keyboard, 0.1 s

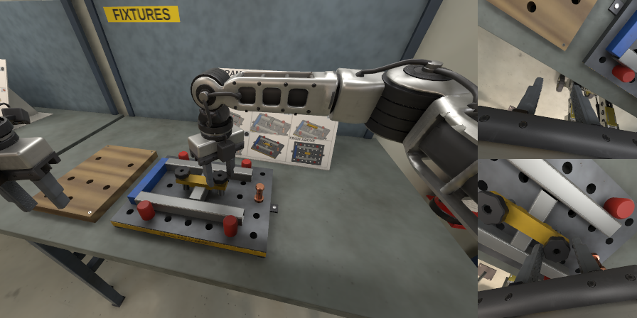R -46 303 328, 0 100 0, 80 0 60, 47. L -354 261 214, 0 100 0, 99 0 12, 46. Base. Head -6 37. Camera 393, 0 61 80, 100 0 0

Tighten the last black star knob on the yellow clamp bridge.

-
